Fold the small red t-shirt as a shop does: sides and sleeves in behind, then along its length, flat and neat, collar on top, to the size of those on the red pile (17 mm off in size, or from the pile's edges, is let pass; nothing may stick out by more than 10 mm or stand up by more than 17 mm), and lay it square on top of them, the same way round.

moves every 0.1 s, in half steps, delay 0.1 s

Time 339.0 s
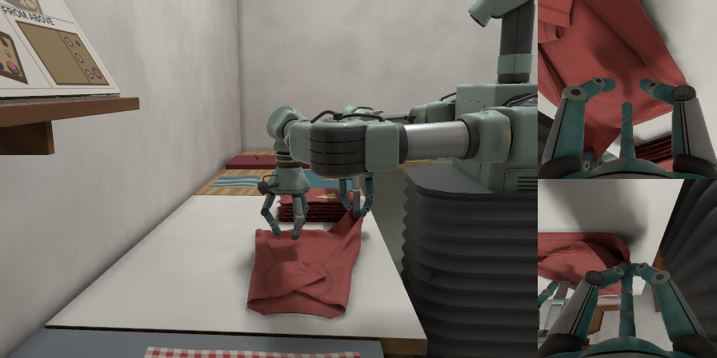C511 R552574522496588453578473443000t500494648i507505648m492504648e568527617 L511579504500600499401500515039t500528646i524486646m476486646e529523437

L505528542
L504526535
hold
hold
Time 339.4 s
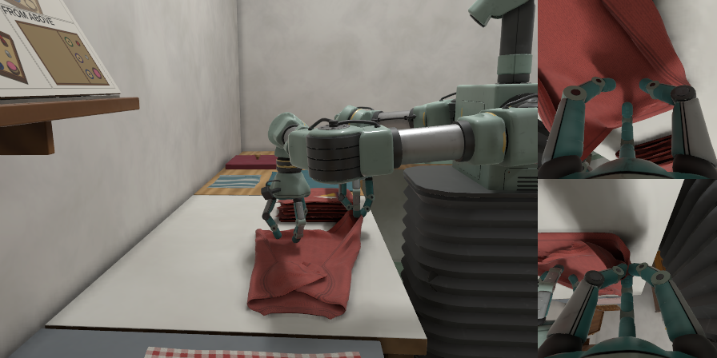C511 R552574522496588453578473443000t500494648i507505648m492504648e568527617 L511583510500600499401500512039t500528646i524486646m476486646e528526442

hold
L503498499
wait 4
L502502505
L504504511
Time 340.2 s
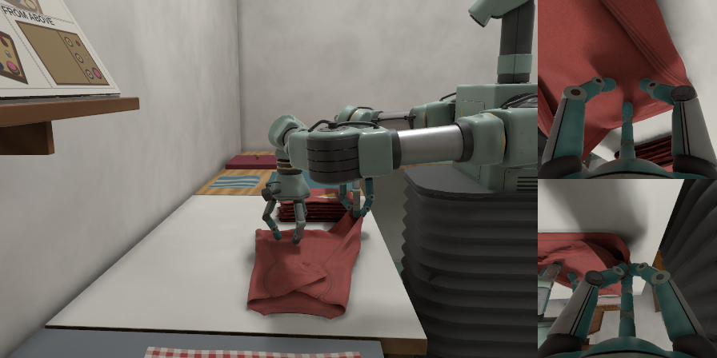C511 R552574522496588453578473443000t500494648i507505648m492504648e568527617 L511584511500600500401500512039t500528646i524486646m476486646e528526443

L504506519
L505504524
L504500530
L505498533
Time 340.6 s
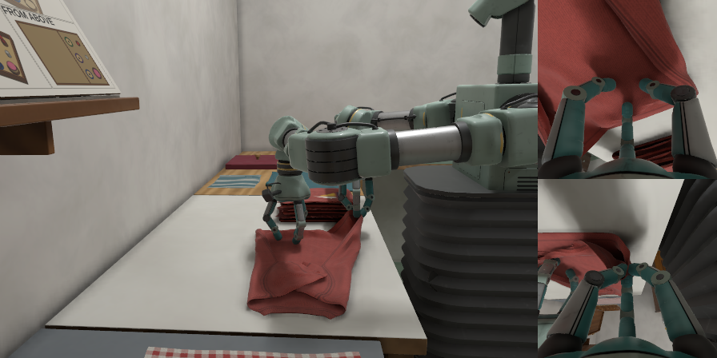C511 R552574522496588453578473443000t500494648i507505648m492504648e568527617 L511585514500600500401500512039t500528646i524486646m476486646e528527446

L505496533
L505496533
L505498533
L505498533
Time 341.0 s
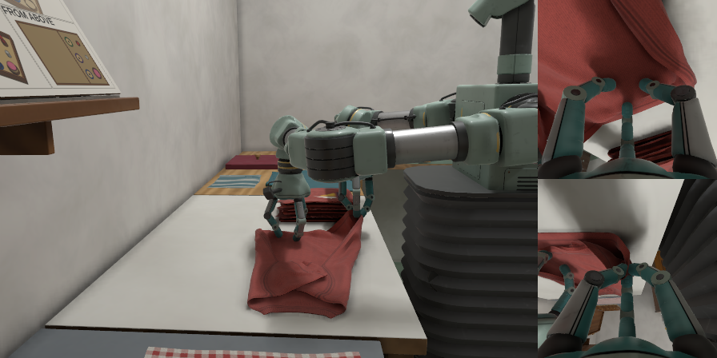C511 R552574522496588453578473443000t500494648i507505648m492504648e568527617 L512585519500600499401500512039t500528646i524486646m476486646e528526450

L505498533
L505498533
L505498533
L505498533
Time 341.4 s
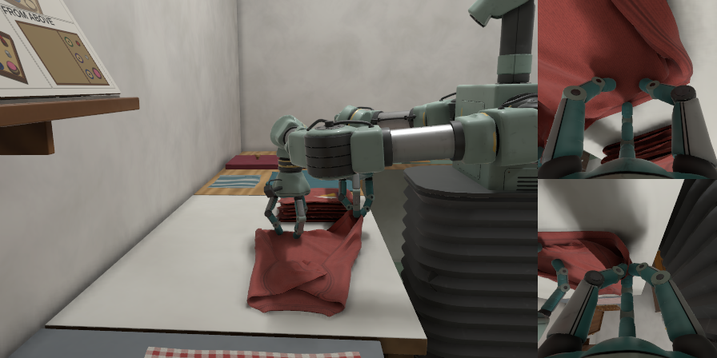C511 R552574522496588453578473443000t500494648i507505648m492504648e568527617 L512585525500600499401500512039t500528646i524486646m476486646e529526457

L505496533
L504496530
L503496523
L503498512
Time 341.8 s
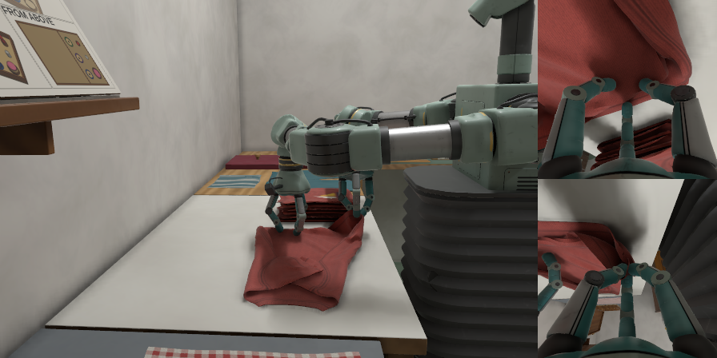C511 R552574522496588453578473443000t500494648i507505648m492504648e568527617 L513585530500600499401500512039t500528646i524486646m476486646e530526462

hold
hold
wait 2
R501496503503504499500 L500488500t500500501
R501494507504510495500 L498478499
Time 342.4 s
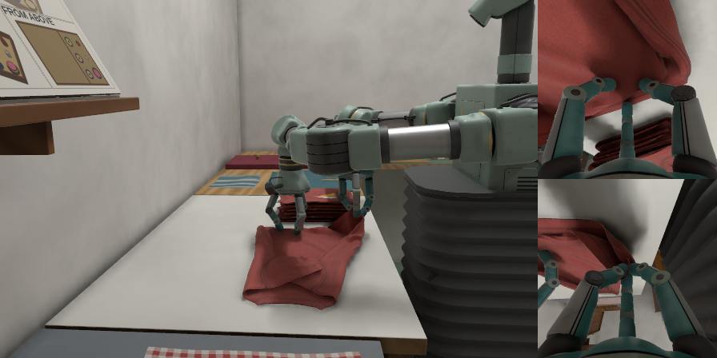C511 R552574522496588453578473443000t500494648i507505648m492504648e568527617 L513585531500600500401500512039t500528647i524486646m476486646e530526463

R501492513507514494500 L497466501
R500490515510516493500 L496462500
R499488517510518491500 L496462500502502501500t500500499
R496488518513520490500 L494466499e500488504
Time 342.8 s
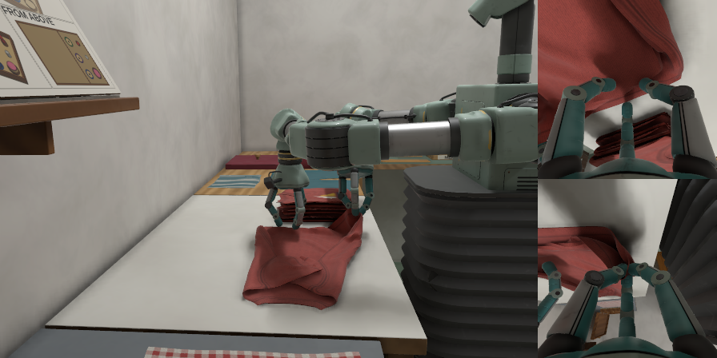C511 R552573524496590457572473436000t500494648i507505648m492504648e568525618 L512580531500600500401500512039t500528647i524486646m476486646e530522463

R496490520514522489500 L491474500502508501500
R494490519514522489500 L489478500499512502500
R494492519515524487500 L488480501498518504500
R493492516516526488500 L490480502498522504500
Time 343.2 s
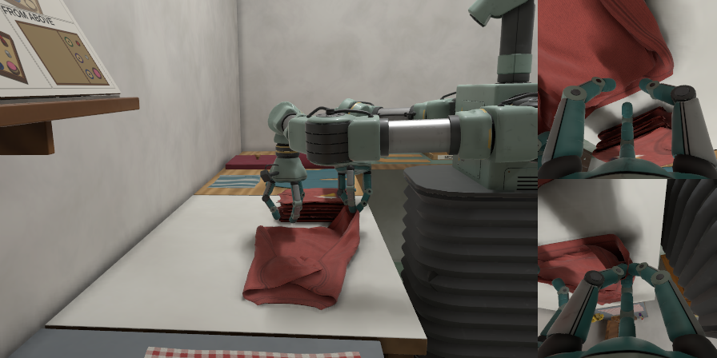C511 R551571528497593464562474426000t500494648i507505648m492504648e567522617 L510576532499600500401499517039t500528646i524486646m476486646e530521464

R489494515518528488500 L488482503500522504500
R488496512518530488500 L488484503500524504500
R484498511518530488500 L486484502499524506500
R483498510518532488500 L484482502498526505500
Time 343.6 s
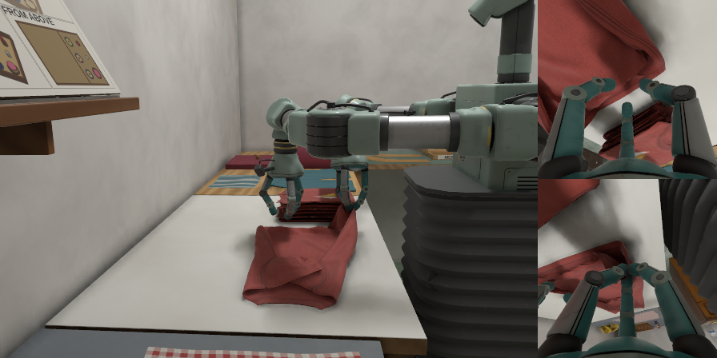C511 R549571530498596472551477417000t500494648i507505648m492504648e565520615 L508574532497600500404498527039t500528646i524486646m476486646e530518465

R483500510519532487500 L484484502498526505500
R481502509519532487500 L483484503498526504500
R480502506519532487500 L483486503500526504500
R478504505521532487500 L481486503499526506500
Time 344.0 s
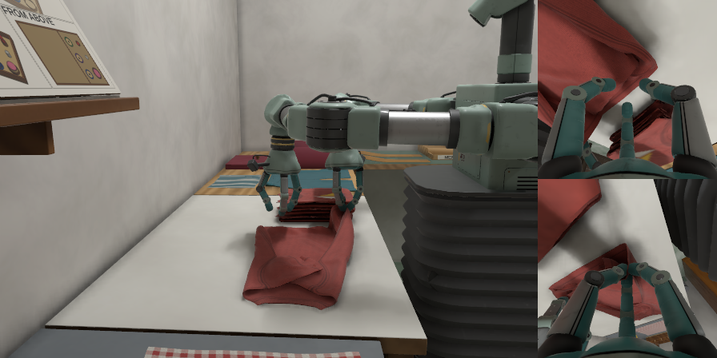C511 R546572532501598481534482408000t500494647i507505648m492504648e562517611 L506572533495600499409496541039t500528646i524486646m476486646e530516466

R477504503520534489500 L479488502499524506500
R477506503520534489500 L479488502499524506500
R479506502517534490500 L479490502500524504500
R479510502517532492500 L481490504500524504500
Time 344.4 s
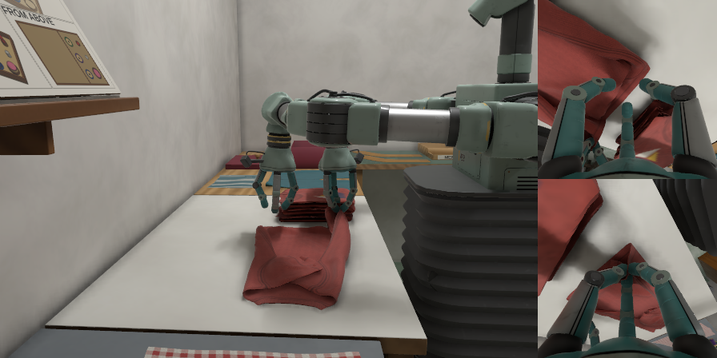C511 R543573533505600491517491402000t500495647i507505648m492503648e558515607 L502571534492600500415493552039t500528646i524486646m476486646e530514467

R479512502517532492500 L481492503498524504500
R479514502516530494500 L481492503498524505500
R480516500516530494500 L481494503498522505500
R482518501516528494500 L481494503500522504500
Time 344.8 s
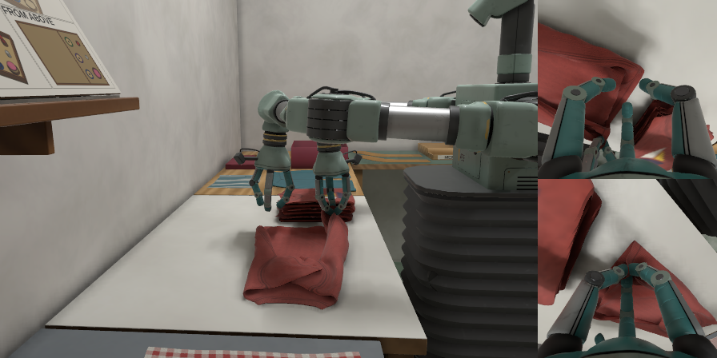C511 R540575534508600499500499400000t500495647i507504648m492503648e556515602 L499570534490599500423492563039t500528646i524486646m476486646e531512469

R483518499513526495500 L482496501500520504500
R483518499511524494500 L482496501500518504500
R483518499511522496500 L484496502498516504500
R483518499509522495500 L486496502498514504500
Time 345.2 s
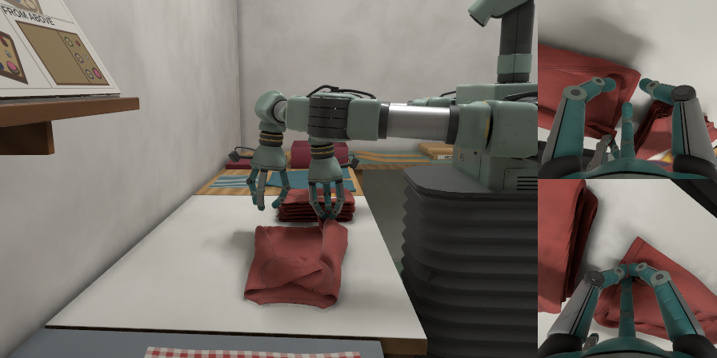C511 R537578534511599504486506401000t500495647i506504648m492503648e553515598 L495570535488599501430491571039t500528646i524486646m476486646e531511470

R485518500508520497500 L488496501499514502500
R487518501506518496500 L489496500499512502500
hold
R496506498
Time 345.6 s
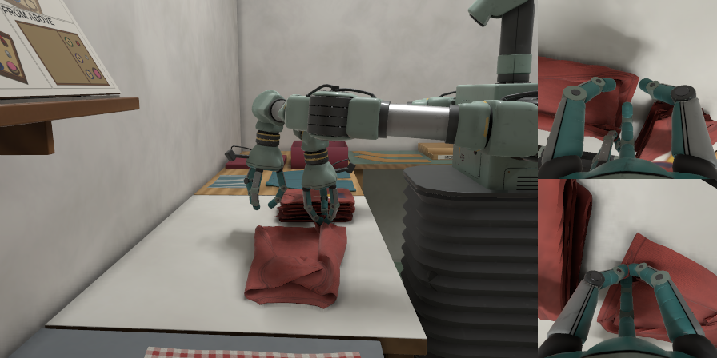C511 R534581535514599507476510403000t500495647i506504648m492503648e552517596 L493570536487599501435491576039t500528646i524486646m476486646e532511471

hold
hold
R501498498
hold
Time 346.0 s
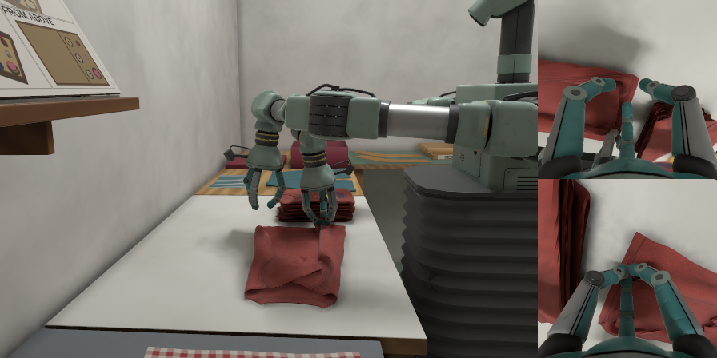C511 R534582535515599507474511404000t500495647i506504648m492503648e551518595 L493569536486599501436490576039t500528646i524486646m476486646e532511471

hold
hold
hold
R502496496 L503498497
hold
hold
L502498496
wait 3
Re499526497 Le500504504
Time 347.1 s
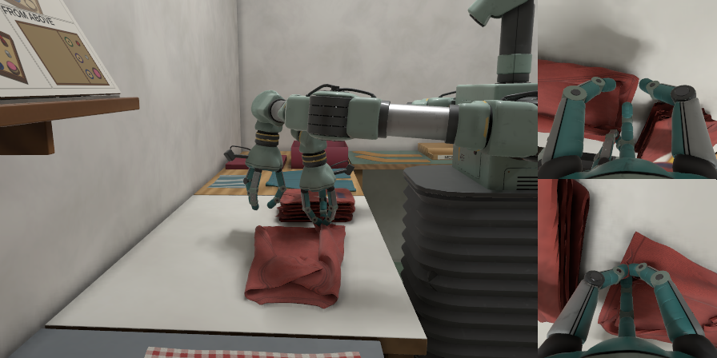C511 R533582534515599507474511404000t500495647i506504648m492503648e551518595 L493570535486599501436490576039t500528646i524486646m476486646e532511471

Re501548498
Re502564496
Re502568495
R502500501t500522486i473483477m528486478e502556495
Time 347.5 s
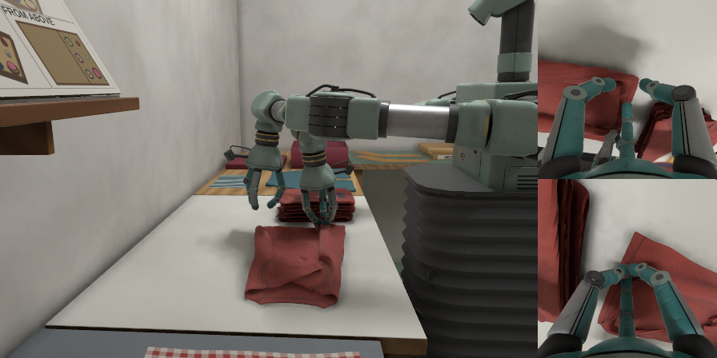C511 R533582534515599507474511404000t500495647i506504648m492503648e552525595 L493570535486599501436490576039t500528646i524486646m476486646e532511471

R500500500t500510493i485490488m516492488e502542495
R500502500t500495498i501500496m501501496e502524496
R500502500t500488500i508504499m494505499
Rt500487501i509505500m494506500
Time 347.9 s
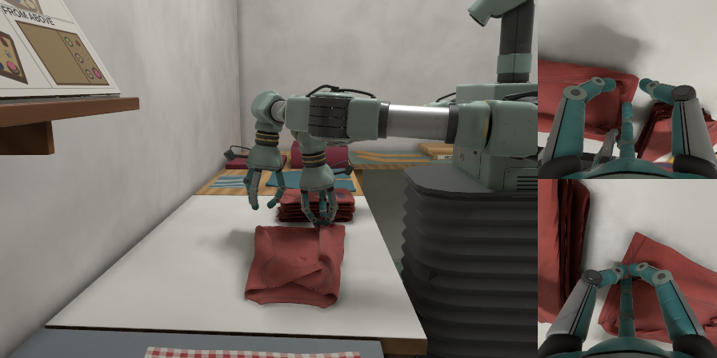C511 R533582535515599507474511404002t500492645i508505646m490504646e552530595 L493569535486599501436490576039t500528646i524486646m476486646e532511471

Rt500490501i509504501m493506501
R503490499t500497500i504502500m497502500
R503474497t500501500i501500500m499500500
R503460497t500501500
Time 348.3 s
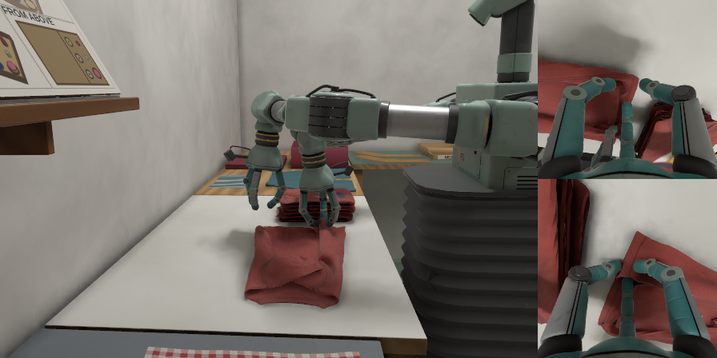C511 R533582535515599507474511404020t500482647i516509646m485509646e552530595 L493570535486599501436490576039t500528646i524486646m476486646e532511471

R504452495500496500500t500504498i494497498m506497498
R504456495500490500500t500508496i489494495m511494495
R504462495497482501500t500500501i500500501m500500501
R506470496497474501500t500497502m496502502
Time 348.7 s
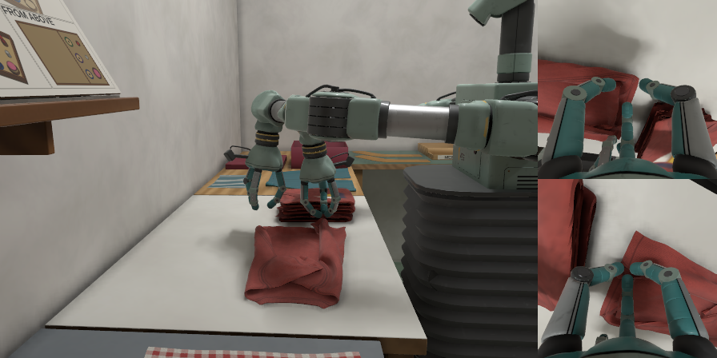C511 R534576535515599507477511403006t500487644i509505644m491505644e552526594 L493570535486599501436490576039t500528646i524486646m476486646e532511471

R506472496497468503500i506503503
R509474495497464503500
R509474495497462503500
R511474494495460502500
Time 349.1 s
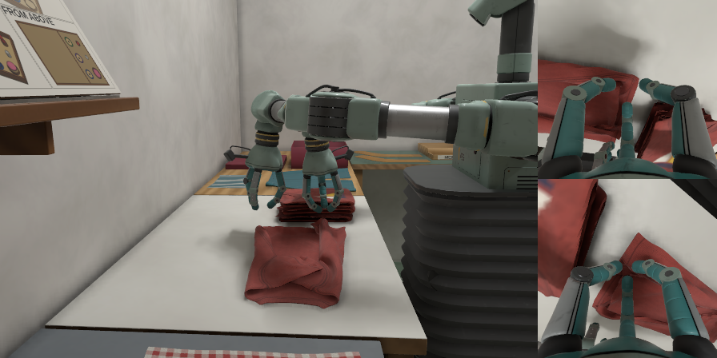C511 R534572534512599508495508400018t500483647i515508647m486508646e551521595 L493570535486599501436490576039t500528646i524486646m476486646e532511471

R511476494495458502500
R513476495494456504500
R513478495494454504500
R515478496494454504500
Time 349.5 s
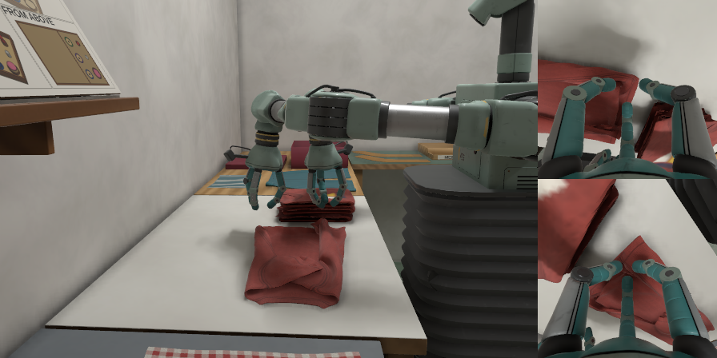C511 R536568533508599507518505402018t500483647i515508647m486508647e552518595 L493570535486599501436490576039t500528646i524486646m476486646e532511471

R515480496495454502500
R515482496495454502500
R516486494495454502500
R518486495494454504500
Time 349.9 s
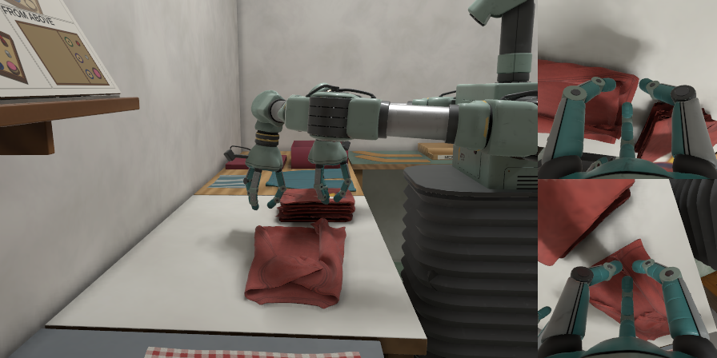C511 R537566533506600506538503408018t500483647i515508647m486508647e552515596 L493570535486599501436490576039t500528646i524486646m476486646e532511471

R518488495494456504500
R519490496494458504500
R519492497495460502500
R517492497497462503500
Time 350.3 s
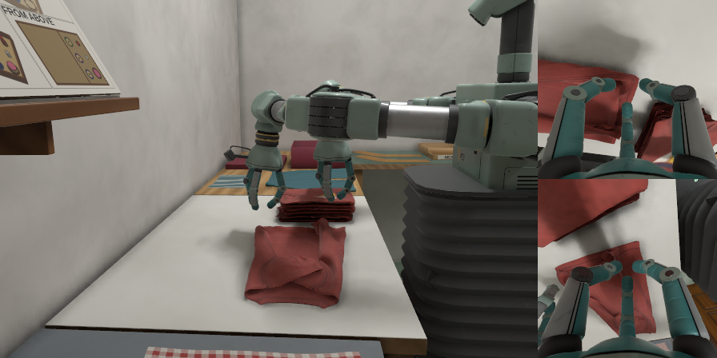C511 R540565533503600504559501419018t500483647i515508647m486508647e553514598 L493570535486599501436490576039t500528646i524486646m476486646e532511471

R517492497497464503500
R517494497497466503500
R515496496497470503500
R514496498497472501500
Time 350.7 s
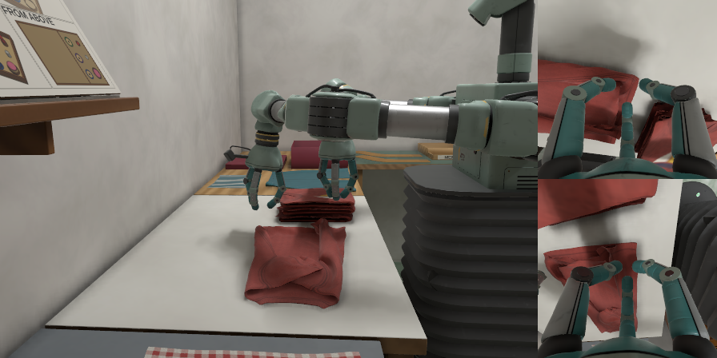C511 R542564532501600502573501432018t500483647i515508647m486508647e554512599 L493570535486599501436490576039t500528646i524486646m476486646e532511471

R512496497497476501500
R511496496497482501500
R508498497
R505498498500494500500
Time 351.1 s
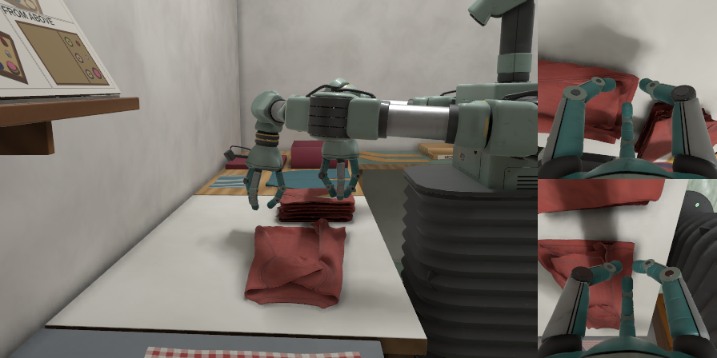C511 R544564532500600500581500441018t500483647i515508647m486508647e554512600 L493570535486599501436490576039t500528646i524486646m476486646e532511471

hold
hold
R503498499500500500500
hold
R501498498500498500500t500493500i506504500m494504500 L503498499502502501500i499500500
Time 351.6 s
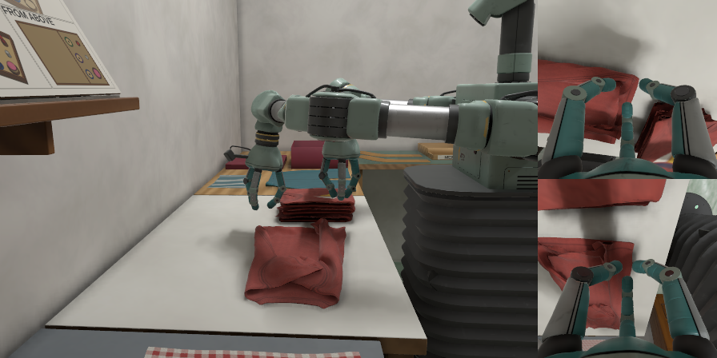C511 R544564532500600500582500443018t500483647i515508647m486508647e555512600 L493570535486599501436490576039t500528646i524486646m476486646e532511471

R496498500500494500500 L502498501501504498500t500495498i493504497m507504497
R490498502500488500500 L501500503501506498500t500498500i498501500m502501500
R485500504500484500500 L500502504500508496500t500496499i495503498m505503498
R482504505500480500500 L499504506498512495500t500489496i487508494m513508494
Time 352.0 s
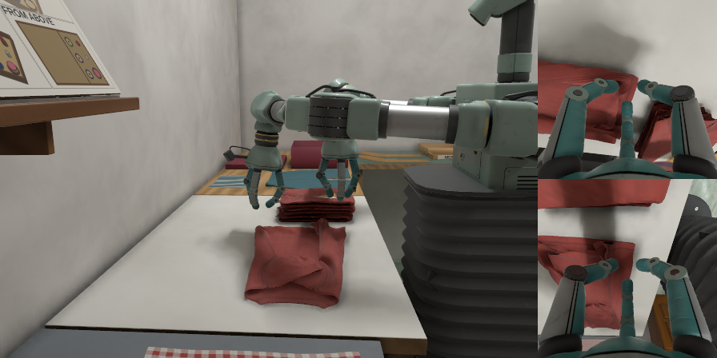C511 R543564532500600500584500446031t500476647i520512647m480512647e555512600 L493570536487599502437491577032t500525646i520488645m480488645e532511471

R480508506500476500500 L497508507499514493500t500501500i500500501m500500501
R480512506499472502500 L497512507499514493500t500495499i493504498m507504498
R480516506499470502500 L499516508499516493500t500505503i508496504m493496504
R480522506499468502500 L499520508499516493500
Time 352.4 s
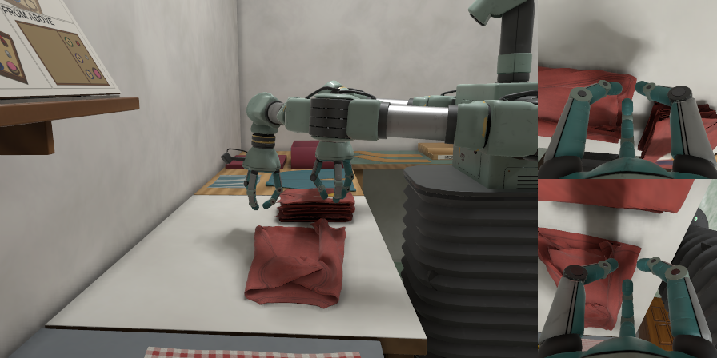C511 R540566534500600500590500457032t500476647i521512647m480512647e555511601 L492572537491600501443494582019t500520644i514492644m486492644e533512474

R482526507500468500500 L498522505499518493500
R484530506500468500500 L499526506500518491500i503498501
R488534503500468500500 L498528504500518491500
R490536502500468500500 L501530503499516493500
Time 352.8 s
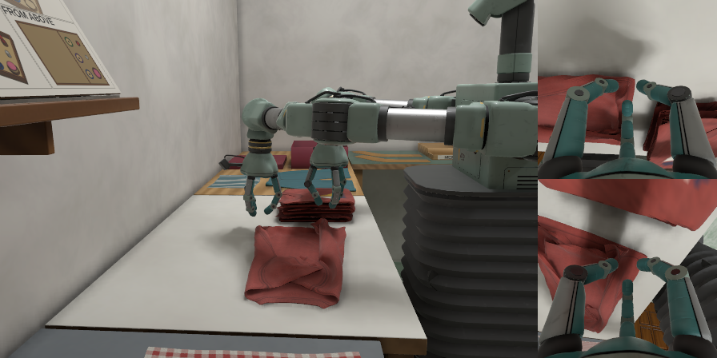C511 R537570535500600500596500473032t500476647i521512647m480512647e556512602 L492575539496600501450497587031t500524646i520489646m480488646e534514479

R495536502500470500500 L502530501499514493500
R497538501499474502500 L503528499498512495500
R500540500499482502500 L503530497
R501542498499488502500 L503530497
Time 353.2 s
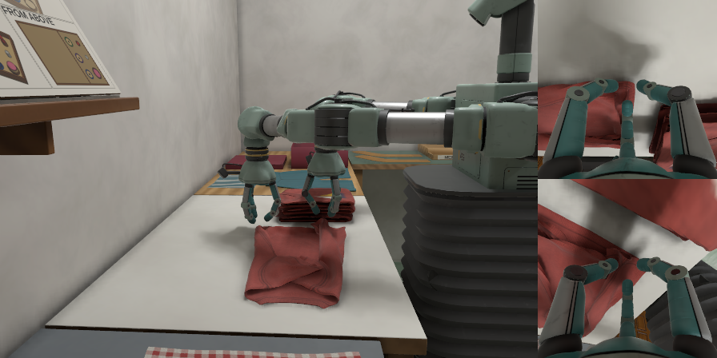C511 R535576535500600500599500488032t500476647i521512647m480512647e556515602 L491580539500600501457499590031t500524646i521488646m480488646e536517483

R502540496 L502528496
R502534496 L502522496
hold
R503510499
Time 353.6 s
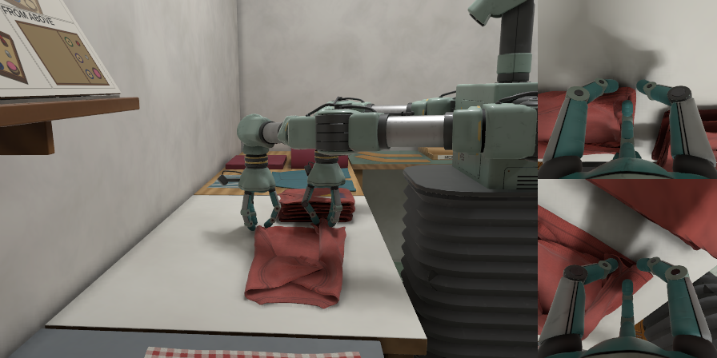C511 R535583535500600499600500492032t500476647i521512647m480512647e556520603 L491585539500600500458500591031t500524646i521488646m480488646e536521484

hold
hold
R501498498 Lm499499500
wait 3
L506498496m499500501
hold
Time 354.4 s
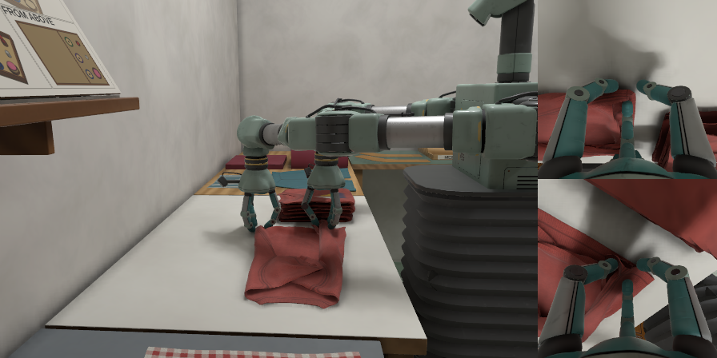C511 R535583535500600499600500492032t500476647i521512647m480512647e556520603 L491586539500600500458500591032t500524646i521488646m479488646e536521484

hold
L504496495
Lm501500500
hold
hold
